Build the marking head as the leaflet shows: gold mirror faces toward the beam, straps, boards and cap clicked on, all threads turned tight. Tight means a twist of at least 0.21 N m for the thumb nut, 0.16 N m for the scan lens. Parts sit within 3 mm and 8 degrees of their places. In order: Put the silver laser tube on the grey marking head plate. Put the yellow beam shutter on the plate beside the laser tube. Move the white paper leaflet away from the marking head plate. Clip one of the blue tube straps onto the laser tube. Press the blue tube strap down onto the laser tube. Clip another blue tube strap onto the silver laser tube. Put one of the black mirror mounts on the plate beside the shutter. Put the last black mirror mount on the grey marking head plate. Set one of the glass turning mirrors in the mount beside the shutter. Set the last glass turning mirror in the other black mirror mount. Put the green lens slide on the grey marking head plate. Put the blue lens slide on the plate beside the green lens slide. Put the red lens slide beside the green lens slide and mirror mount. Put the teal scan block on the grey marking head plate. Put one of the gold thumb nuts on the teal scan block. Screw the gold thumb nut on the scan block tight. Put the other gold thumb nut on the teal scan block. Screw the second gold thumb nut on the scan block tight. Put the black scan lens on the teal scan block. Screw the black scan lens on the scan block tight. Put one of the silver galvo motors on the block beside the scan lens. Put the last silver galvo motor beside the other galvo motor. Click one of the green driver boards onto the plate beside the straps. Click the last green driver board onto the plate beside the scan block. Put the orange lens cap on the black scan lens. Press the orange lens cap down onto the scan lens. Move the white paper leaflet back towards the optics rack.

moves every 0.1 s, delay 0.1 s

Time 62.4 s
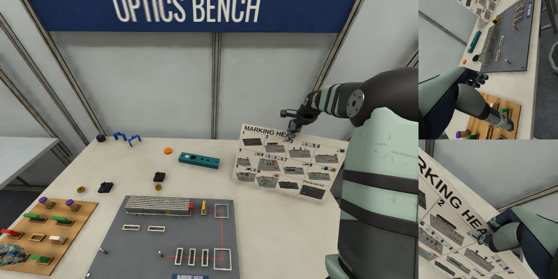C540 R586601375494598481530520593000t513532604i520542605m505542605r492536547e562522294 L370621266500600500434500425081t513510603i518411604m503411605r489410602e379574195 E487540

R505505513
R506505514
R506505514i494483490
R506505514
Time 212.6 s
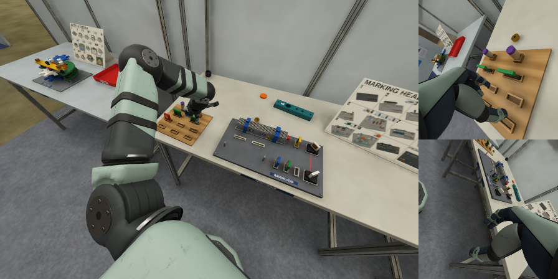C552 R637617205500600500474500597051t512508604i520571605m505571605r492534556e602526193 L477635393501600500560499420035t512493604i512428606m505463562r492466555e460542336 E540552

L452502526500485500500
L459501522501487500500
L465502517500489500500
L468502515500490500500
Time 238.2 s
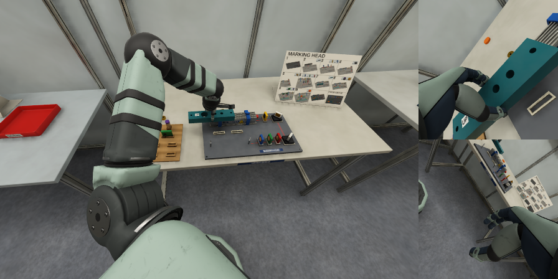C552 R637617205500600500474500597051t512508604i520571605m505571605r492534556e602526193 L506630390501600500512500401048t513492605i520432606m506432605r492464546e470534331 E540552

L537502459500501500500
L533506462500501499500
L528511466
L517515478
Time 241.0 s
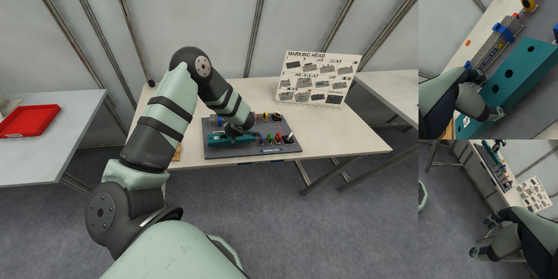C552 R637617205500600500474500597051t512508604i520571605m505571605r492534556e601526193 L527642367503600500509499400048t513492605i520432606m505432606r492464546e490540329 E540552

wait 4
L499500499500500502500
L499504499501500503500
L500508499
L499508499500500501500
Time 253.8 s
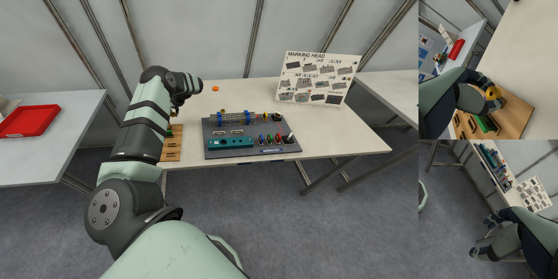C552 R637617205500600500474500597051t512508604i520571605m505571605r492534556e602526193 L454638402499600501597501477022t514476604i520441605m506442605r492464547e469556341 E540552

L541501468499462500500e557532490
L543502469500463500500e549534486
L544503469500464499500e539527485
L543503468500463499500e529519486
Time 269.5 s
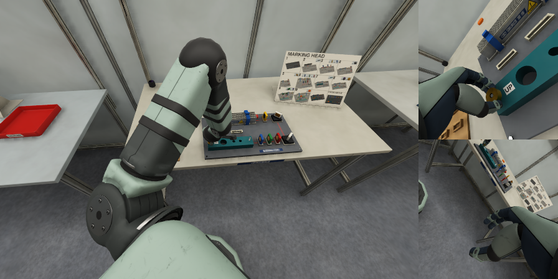C552 R637617205500600500474500597051t512508604i520571605m505571605r492534556e601526194 L502647365500600500512500401021t513478604i520445606m505444606r492464547e495533323 E540552

L498500498499542500500
L498500499499542500500
L498501499499542500500
L498500499499547500500
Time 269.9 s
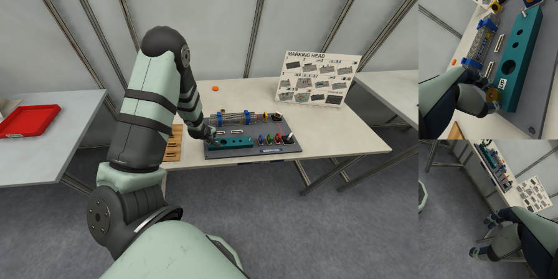C552 R637617205500600500474500597051t512508604i520571605m505571605r492534556e602526193 L502647365500600500451500413021t511478604i520445606m505444606r492464547e477531329 E540552

L498500500499554500500
L498501500500559499500
L498501500500559499500t503477492i499511496
L498500501500559500500
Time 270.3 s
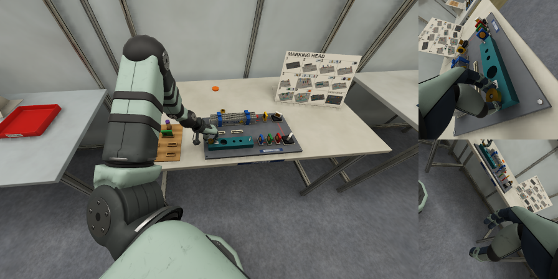C552 R637617205500600500474500597051t512508604i520571605m505571605r492534556e602526193 L503647365500600500405500470021t511478604i520446605m505444606r492464547e467537334 E540552

L499500501500559500500
L499500500500559500500
L499500499500559501500
L499500499500559501500
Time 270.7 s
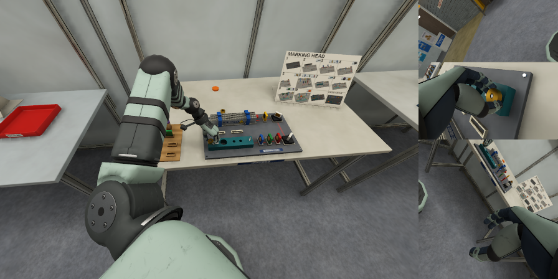C552 R637617205500600500474500597051t512508604i520571605m505571605r492534556e602526193 L502647365501600500415500553021t513478604i521446605m505444606r492464547e470549339 E540552

L499500499500558501500
L499500499500558501500
L499501499500558500500
L499501499500558500500
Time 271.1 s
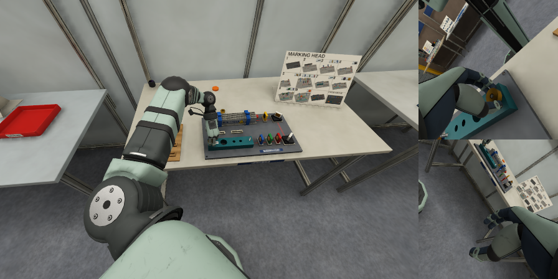C552 R637617205500600500474500597051t512508604i520571605m505571605r492534556e602526193 L502647365500600500485500599021t513478604i521446605m505444606r492464547e478564341 E540552

L499501499500557501500e542508488
L500501499500549501500e547496482
L500501498500537501500e543494478
L500500499500521500500
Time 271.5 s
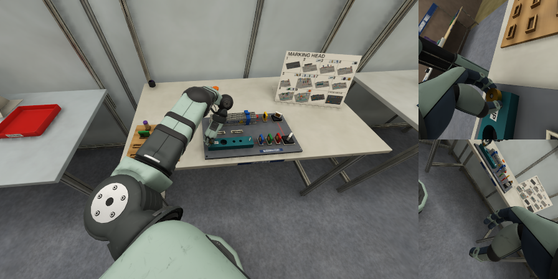C552 R637617205500600500474500597051t512508604i520571605m505571605r492534556e602526193 L502647365500600500560500580021t513478604i521446605m505445605r492464547e493567336 E540552

L500500499500508500500
hold
L499501498501500500500
hold
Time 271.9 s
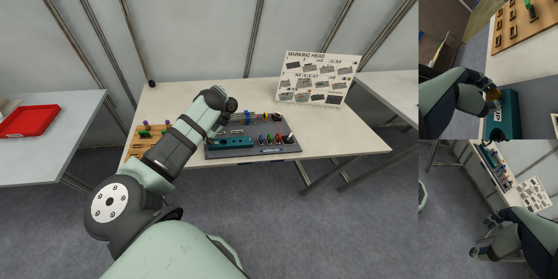C552 R637617205500600500474500597051t512508604i520571605m505571605r492534556e602526193 L502647365500600499575501566020t514478604i521446605m505445605r492464547e500567333 E540552

hold
Lt499480493i498509497m500510496
Lt499491498i499504499m500504499e502498499
L499501499t500501500i500499500m499500500
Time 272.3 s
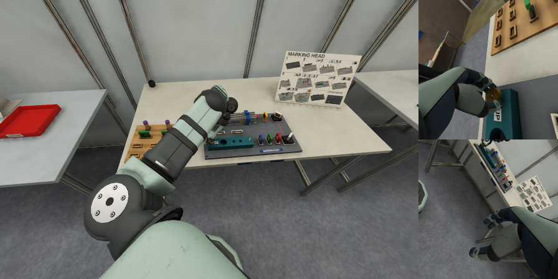C552 R637617205500600500474500597051t512508604i520571605m505571605r492534556e602526193 L502647365500600500575500566021t514478604i521446605m505445605r492464547e500567332 E540552

Lm500499500
hold
L499501500501498500500t500501500i500499500m500499500
L499500499501488500500t500502500i500498500m500498500
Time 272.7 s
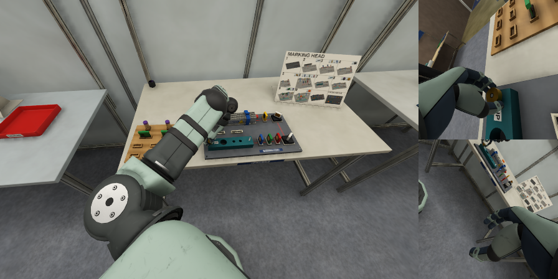C552 R637617205500600500474500597051t512508604i520571605m505571605r492534556e602526193 L502647365500600500575500566024t514480605i521444605m505443606r492464547e501566332 E540552

L498500499500475500500t499506500i499494500m500494500r500501502
L498500500500459499500t499508500i499490500m500491499r500501504
L497500500500448499500t499505500i499491500m500493500r500502505
L498499499500443500500i499496500m500497500r500501505
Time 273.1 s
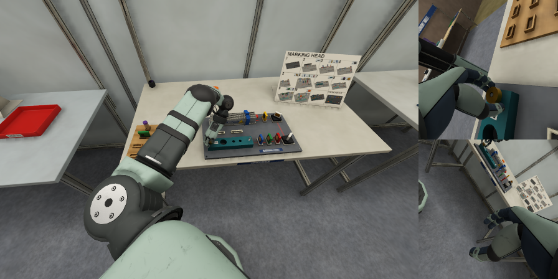C552 R636617205500600500474500597051t512508604i520571605m505571605r492534556e601526193 L502648365500600500548500588036t514485605i521437605m505437606r492465549e491565337 E540552

L499499499500442500500r500500504
L500499498500442500500
L500499498500442499500i500501500
L499499499501442499500r500500501
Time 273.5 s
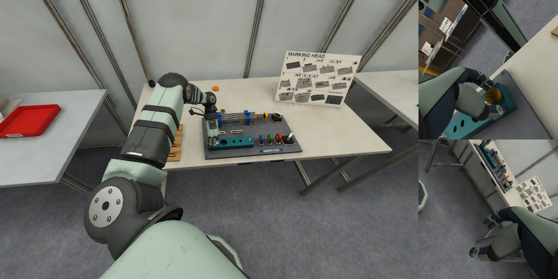C552 R637617205500600500474500597051t512508604i520571605m505571605r492534556e602526193 L502648365499600500466500594042t513488605i520433605m505434606r492466555e474558340 E540552

L498499499501442500500e467472494
L498499499500442500500
L499499499500442500500
L499499500501442500500
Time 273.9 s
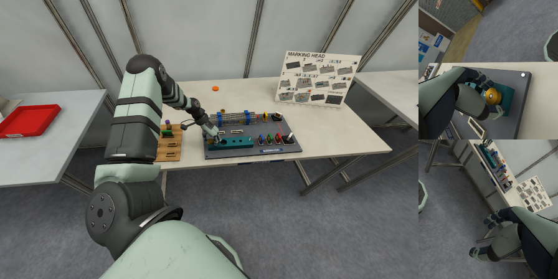C552 R637617205500600500474500597051t512508604i520571605m505571605r492534556e602526193 L502647364500600500406500535041t513488605i520434605m505434606r492466555e460546338 E540552

L499499501501442500500
L499499500501442500500e503484492
L499499500501443500500
L500499500501449500500
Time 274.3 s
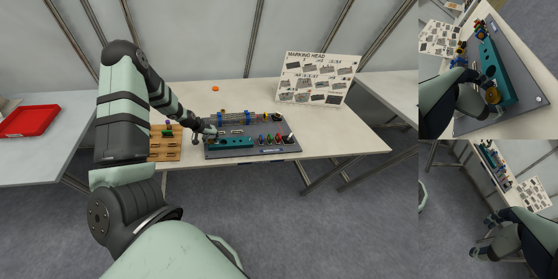C552 R637617205500600500474500597051t512508604i520571605m505571605r492534556e602526194 L502647365499600499412499452041t513488605i520434605m505434606r492466555e455538334 E540552

L500499500501455500500
L500500500501458500500
L500500500500458500500
L500500500500458500500
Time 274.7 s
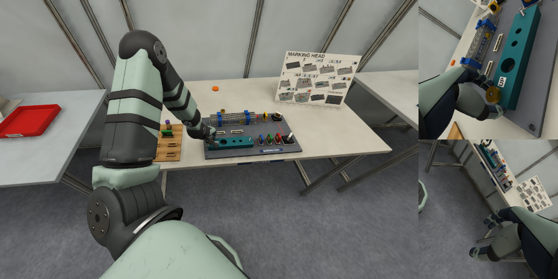C552 R637617205500600500474500597051t512508604i520571605m505571605r492534556e602526194 L502647365500600500463500407041t513488605i520434605m505434606r492466555e469533332 E540552

L500499500500455500500
L499499500500449500500
L499500500501443501500
L500501500500441501500
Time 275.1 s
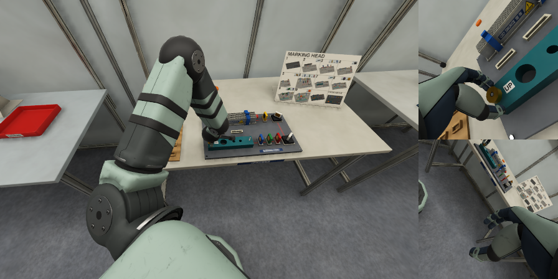C551 R637617205500600500474500597051t512508604i520571605m505571605r492534556e602526194 L502647365501600499528499404041t513488605i520434605m505434606r492466555e488536328 E540552

L500501499500440500500
L499501499500440500500
L499501500500441500500
L499501500500442500500
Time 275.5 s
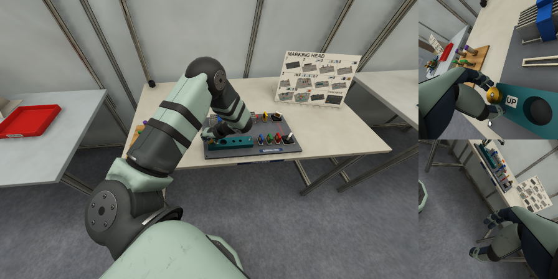C551 R637617205500600500474500597051t512508604i520571605m505571605r492534556e601526194 L502647365500600500592500460041t513488605i520434605m505434606r492466555e498546328 E540552

L499501499499442500500e513537503
L499500499499442499500e511535502
L500499499500442499500e504532504
L500499499500442500500
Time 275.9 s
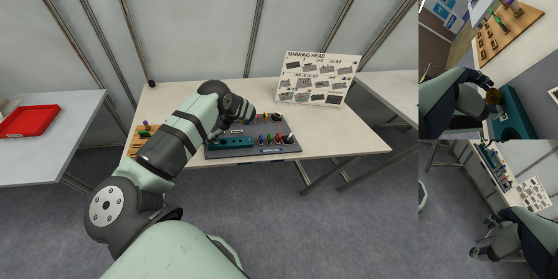C552 R637617205500600500474500597051t512508604i520571605m505571605r492534556e601526193 L502647365500600500590500543041t513488605i520434605m505434606r492466555e503560330 E540552

L499500499500448500500
L498500500500459499500e480511512
L497499499499473499500
L497499499499487499500
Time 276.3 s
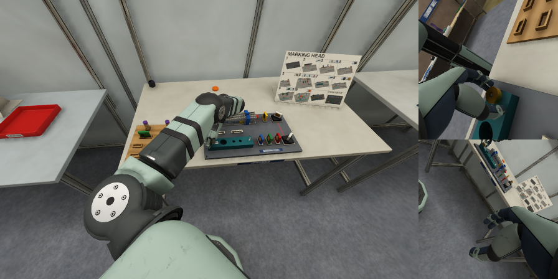C552 R636617205500600500474500597051t512508604i520571605m505571605r492534556e601526193 L502648365499600500537500593041t513488605i520434605m505434606r492466555e498569334 E540552

hold
hold
hold
L499499499t500497500i500503500m500504500
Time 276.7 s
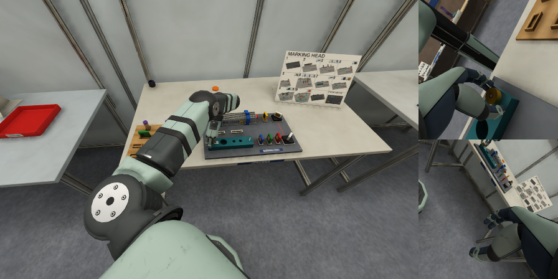C552 R637617205500600500474500597051t512508604i520571605m505571605r492534556e601526193 L502647365500600500525500597041t513488605i520434605m505434606r492466555e495569335 E540552

Lt500495500i500505500m500506500
Li500505500m500506500
Lt500495500i500505500m500506500
Lt500496500i500505500m500506500
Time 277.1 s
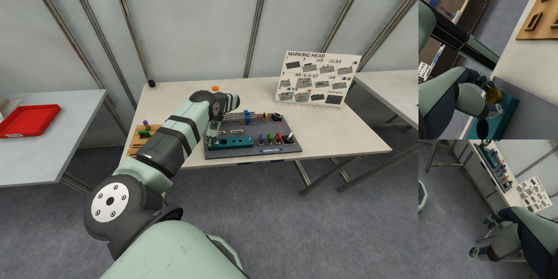C552 R637617205500600500474500597051t512508604i520571605m505571605r492534556e602526193 L502647365500600499526500597033t513484605i520438605m505439606r492466555e496569335 E540552

Lt499496500i500505500m500506500
Lt499495500i500506500
Lt499500500i500504500m500500499
Lt501491498i499504499m500505498r500500499
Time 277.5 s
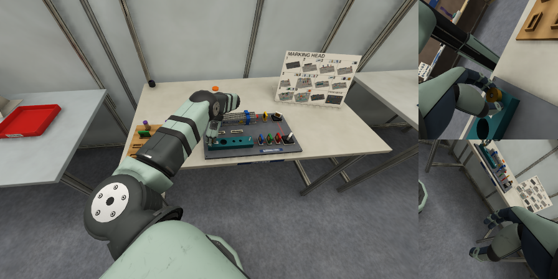C552 R637617205500600500474500597051t512508604i520571605m505571605r492534556e602526193 L502647365500600500526500597025t513481605i520444606m505444606r492466555e496569335 E540552

Lt502482495i498507497m500510496r500500497
Lt502481494i498508497
Lt501483495
Li499508498r500500498
Lr500500498
L500500499501506500500r500500498
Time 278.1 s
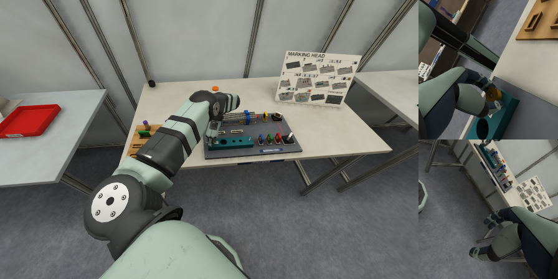C552 R637617205500600500474500597051t512508604i520571605m505571605r492534556e602526193 L502647365500600499526500597022t514479604i520444605m506444605r492466552e496569335 E540552

L500500499501517500500
L499500499500531500500t500483495m499510496r500500498
L499500499500546500500t500481494i499510497m499511496
L499500499500555500500t499483495i499509497m499510496r500500498
